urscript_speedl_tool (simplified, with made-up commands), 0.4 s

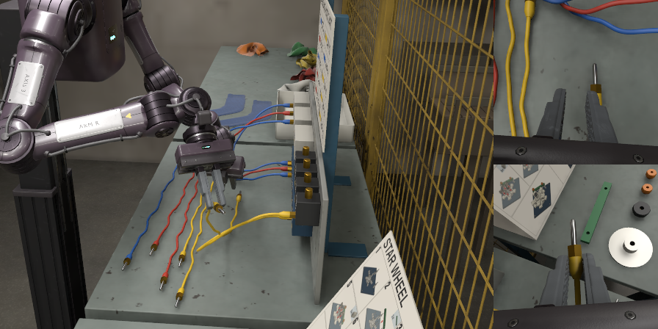R -53 515 952, 25 71 -66, -94 0 -35, 14. L -41 713 1425, 12 84 53, 98 -1 -20, 20. Base. Camera 771, 1 42 91, 100 -2 0

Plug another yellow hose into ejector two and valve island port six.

right: speedl(in_tool([0.000, 0.000, 0.000, 0.00, 0.00, 0.00]), a=5)
right: rq_move(255)
left: speedl(in_tool([-0.015, 0.045, 0.026, 0.02, -0.01, 0.00]), a=5)
left: rq_move(201)
set_base([0.000, 0.000, 0.000])
